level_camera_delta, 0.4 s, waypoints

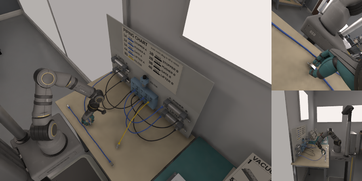R -292 1042 629, 5 100 0, -87 5 -50, 20, tips 13 23 104, 18 56 106, 4 56 106. Base. Camera 1058, 0 75 66, 100 -1 0

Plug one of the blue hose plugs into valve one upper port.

R500506499500500500499t500501500i500498500m500499500 B500500500
